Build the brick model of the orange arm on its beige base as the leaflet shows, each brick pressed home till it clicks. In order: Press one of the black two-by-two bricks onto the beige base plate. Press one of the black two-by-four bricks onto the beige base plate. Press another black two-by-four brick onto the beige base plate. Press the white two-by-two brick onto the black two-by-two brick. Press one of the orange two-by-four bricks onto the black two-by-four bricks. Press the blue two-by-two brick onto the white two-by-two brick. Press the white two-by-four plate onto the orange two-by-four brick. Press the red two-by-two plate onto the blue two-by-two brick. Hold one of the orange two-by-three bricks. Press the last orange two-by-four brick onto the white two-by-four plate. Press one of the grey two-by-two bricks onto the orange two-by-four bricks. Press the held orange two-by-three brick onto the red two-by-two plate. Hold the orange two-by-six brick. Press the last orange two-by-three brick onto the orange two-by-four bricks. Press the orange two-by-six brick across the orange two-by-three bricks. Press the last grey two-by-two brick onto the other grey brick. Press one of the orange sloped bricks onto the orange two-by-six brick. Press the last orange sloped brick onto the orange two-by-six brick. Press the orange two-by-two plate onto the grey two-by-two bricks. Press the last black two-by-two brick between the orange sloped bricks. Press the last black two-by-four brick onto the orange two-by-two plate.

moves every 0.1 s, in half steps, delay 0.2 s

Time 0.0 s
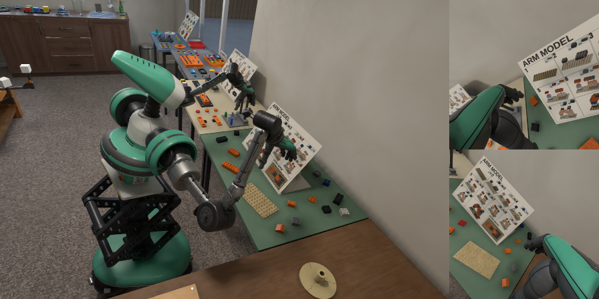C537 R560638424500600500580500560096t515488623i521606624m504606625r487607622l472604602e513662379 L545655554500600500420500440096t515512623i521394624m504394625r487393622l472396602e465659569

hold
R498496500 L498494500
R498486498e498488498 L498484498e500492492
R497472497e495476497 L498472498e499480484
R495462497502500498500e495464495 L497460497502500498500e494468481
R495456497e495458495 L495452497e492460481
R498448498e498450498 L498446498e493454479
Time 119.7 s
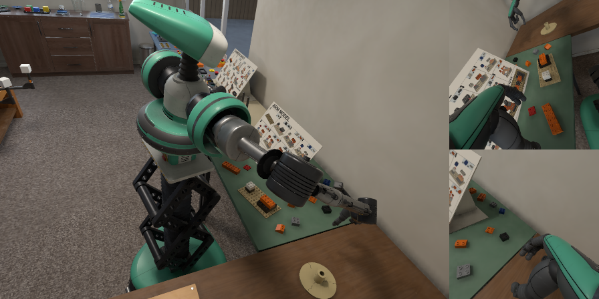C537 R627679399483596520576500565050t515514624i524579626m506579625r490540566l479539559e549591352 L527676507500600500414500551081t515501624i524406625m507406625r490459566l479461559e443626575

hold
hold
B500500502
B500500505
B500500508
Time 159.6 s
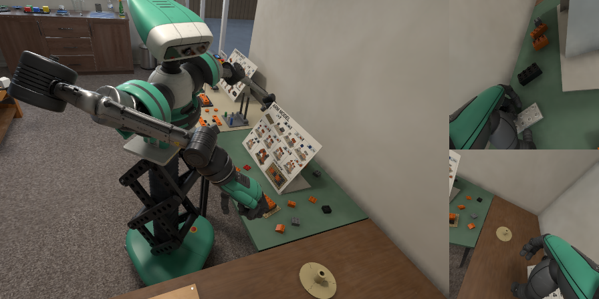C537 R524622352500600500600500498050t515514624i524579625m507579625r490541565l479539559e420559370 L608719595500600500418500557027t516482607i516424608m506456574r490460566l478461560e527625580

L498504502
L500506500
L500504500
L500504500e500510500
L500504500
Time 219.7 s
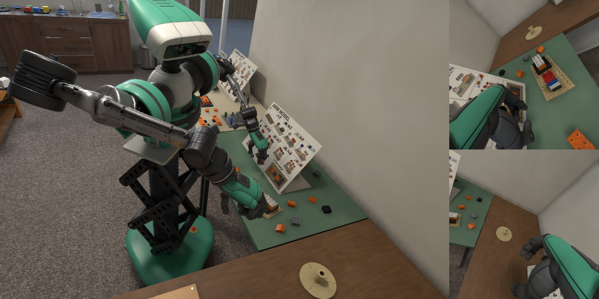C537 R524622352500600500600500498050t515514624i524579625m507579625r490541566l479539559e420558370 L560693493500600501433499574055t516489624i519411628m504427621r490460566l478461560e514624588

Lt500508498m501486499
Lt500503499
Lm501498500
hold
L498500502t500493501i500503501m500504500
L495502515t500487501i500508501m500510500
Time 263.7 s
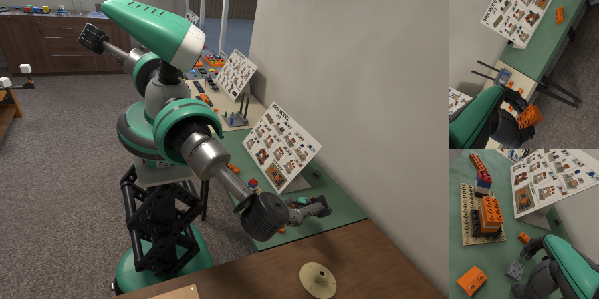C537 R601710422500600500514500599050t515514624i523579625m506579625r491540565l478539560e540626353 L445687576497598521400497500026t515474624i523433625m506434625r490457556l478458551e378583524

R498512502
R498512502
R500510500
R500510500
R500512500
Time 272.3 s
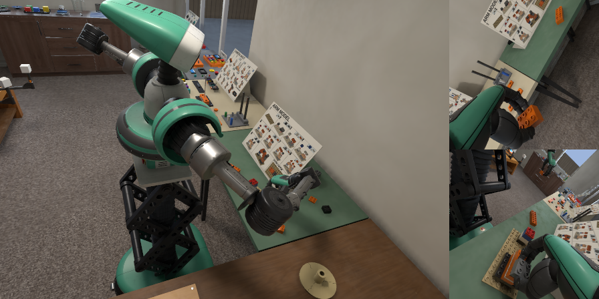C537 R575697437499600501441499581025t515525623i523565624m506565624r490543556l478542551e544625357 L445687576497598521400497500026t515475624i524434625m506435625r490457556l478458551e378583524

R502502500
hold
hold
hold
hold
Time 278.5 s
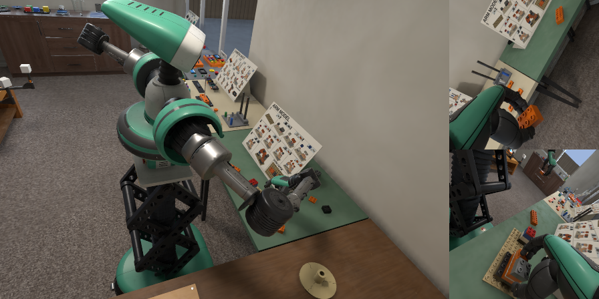C537 R575698436498600501441498581054t515514624i524582625m506584625r490540561l478540555e543626356 L445687576497598521400497500026t515475624i522434625m506435626r490457556l478458551e378583524

Rm500497500r500501503l501499502
R500498500i500499500
R500494500
R500492500
R500492502
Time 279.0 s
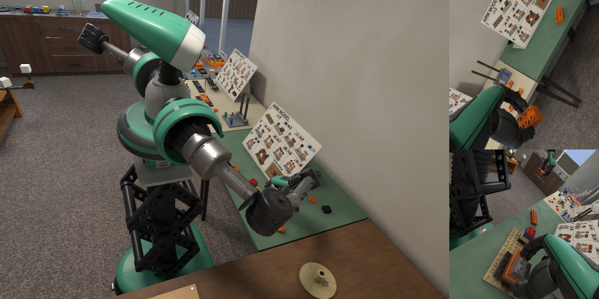C537 R575698436498600501441498581050t515514625i523580626m506579625r490540566l479539559e543626356 L445687576497598521400497500026t515475624i522434625m506435626r490457556l478458551e378583524

R500492502
R500490502
R500490500 Lt502469489i499515495m499514494
hold
hold
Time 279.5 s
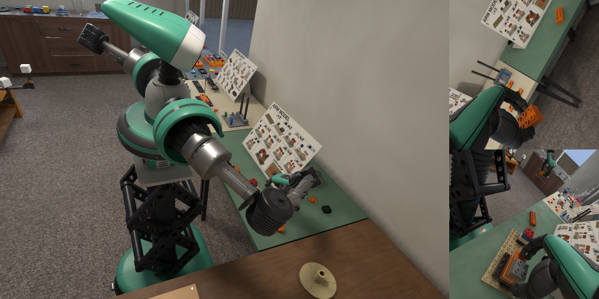C537 R575695437499600501441498581050t515514625i523579626m506579625r490540566l479539559e543625356 L445687576497598521400497500026t515475624i522434625m506435626r490457556l478458551e378583524

hold
R499490496
R500480492500502500500
R503468487500508498500
R506458480498514498500
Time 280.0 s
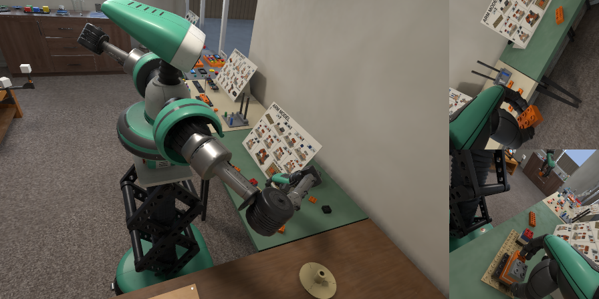C537 R575693436499600501441499581050t515514625i523579626m506579625r490540566l479539559e543624355 L446687576497598521400497500026t514475624i523434625m506434626r490457556l478458551e378583524

R508444470498520498500
R510436461498524500500
R510436451498530500500
R508438443498534498500
R507436439498534498500
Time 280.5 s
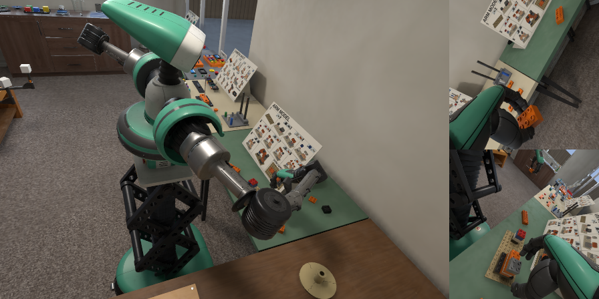C537 R578678427500600499459501591050t515514625i523579626m506579625r490540566l479539559e536616345 L445687576497598521400497500026t514475624i523434625m506434626r490457556l478458551e378583524

R505436438496534499500
R503440438496536499500
R499446439498536500500
R492450434498536500500
R485454432498534500500e427462473
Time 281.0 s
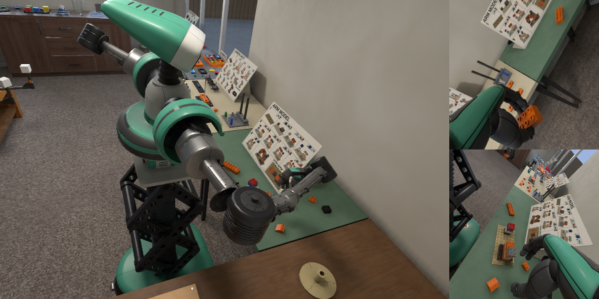C537 R579663412501600496488504599050t515514625i523579626m506579625r490540566l479539559e520603334 L445687576497598521400497500026t514475624i523434625m506434626r490457556l478458551e378583524

R481456432498534500500
R480456435498536502500
R479456433498536502500
R479452433498534500500
R477452431498534500500
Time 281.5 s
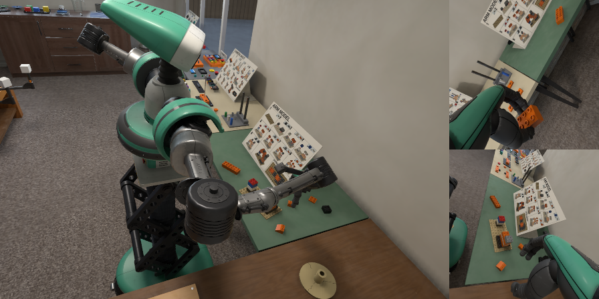C537 R574649391499600495525505597050t515514625i523579626m506579625r490540566l479539559e499593329 L445687576497598521400497500026t514475624i523434625m506434626r490457556l478458551e378583524

R475454432498536502500
R475458432498536502500
R476460434498534502500
R478464443498530500500
R482470453498524500500
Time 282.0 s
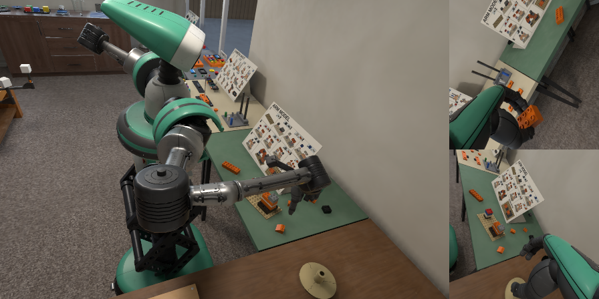C537 R567637373496600495555506583050t515514625i523579626m506579625r490540566l479539559e478587330 L445687576497598521400497500026t514475624i523434625m506434626r490457556l478458551e378583524

R488478464498518502500
R493484475500514502500
R497492488
hold
R500500500
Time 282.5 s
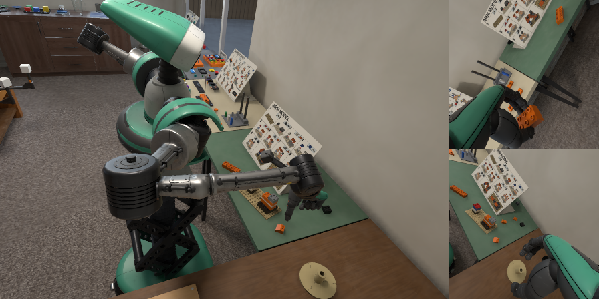C537 R564632364495600495568507573050t515514625i523579626m506579625r490540566l479539559e469585332 L445687576497598521400497500026t514475624i523434625m506434626r490457556l478458551e378583524

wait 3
L504500501
L511498504
L517498504
L521498504
L526498505
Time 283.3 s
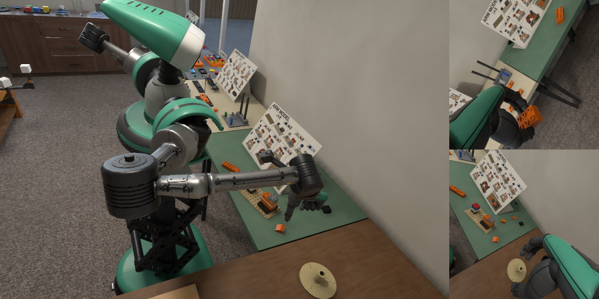C537 R563632364495600495568507573050t515514625i523579626m506579625r490540566l479539559e469585332 L447687576497598521400497500026t514475624i523434625m506434626r490457556l478458551e379582526

L528498506
L532498507498498500500e529478541
L536496507
L538496504
R502498500 L538496504
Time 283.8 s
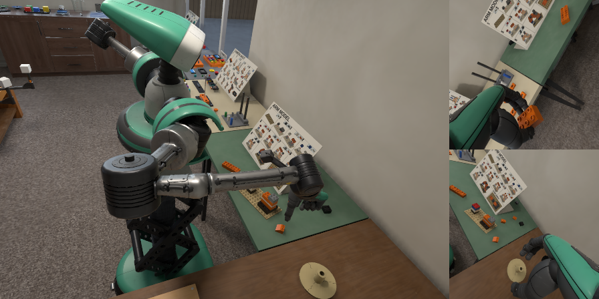C537 R563632364495600495568507573050t515514625i523579626m506579625r490540566l479539559e469585332 L454686578496598520400496499026t514475624i523434625m506434626r490457556l478458551e386578536

L538496504500498498500
L540496506
L542496505498498500500
L544496503498498500500
L546496503500496500500
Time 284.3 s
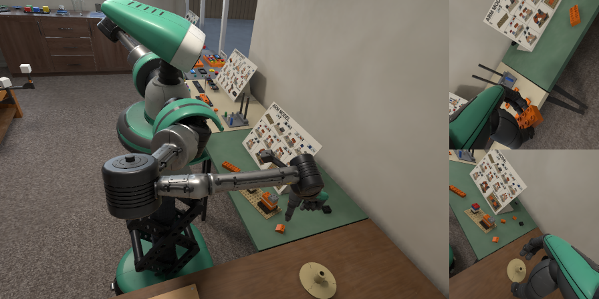C537 R564632364495600495568507573050t515514625i523579626m506579625r490540566l479539559e470585332 L465685579496598520400497498026t514475624i523434625m506434626r490457556l478458551e396573546

L547494502500496498500t504469489i499515495
L551494501498496498500e553484529
L555494500498496500500e555486529
L559494498498494500500
L559494498500494498500
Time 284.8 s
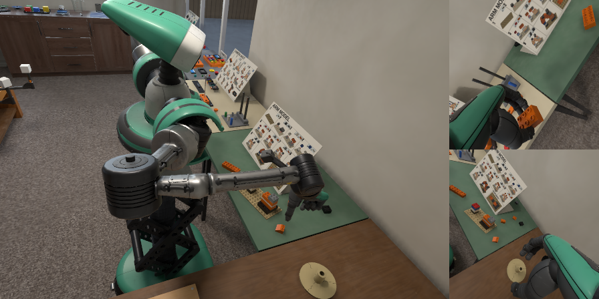C537 R564632364495600495568507573050t515514625i523579626m506579625r490540566l479539559e470586332 L478684579496598518400497494026t515475624i523434625m506434626r490457556l478458551e411567555

L556494496498494498500e541500520
L550494495498494498500e530506518
L546496494500494498500e522510516
L541496493500494498500e512516516
L540498494498494500500e501526514
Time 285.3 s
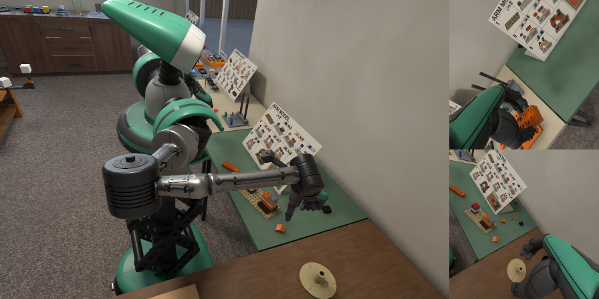C537 R564632364495600495568507573050t515514625i523579626m506579625r490540566l479539559e470585332 L493683578495599516401497489026t515475624i523434625m506434626r490457556l478458551e422567561

L540496494498492500500e487536517
L539498492498492498500e472558520
L539496492500494498500e459576519
L534500489498494500500e463586518
L530500487498496500500e474580514
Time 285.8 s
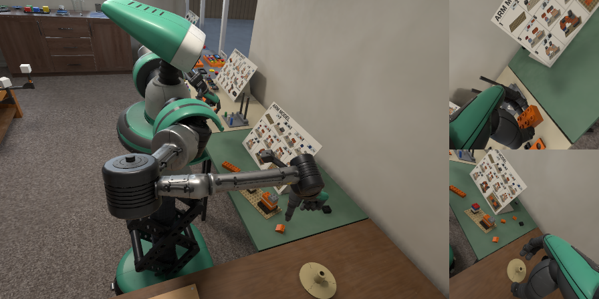C537 R564632364495600495568507573050t515514625i523579626m506579625r490540566l479539559e470585332 L505682576495599514402497482026t515475624i524434625m506434626r490457556l478458551e418580566

L528498488500496500500e484568512
L528500486500496500500e496560509
L528498488500496498500e502550508
L526502486498496498500
L528498488500496500500e512536510
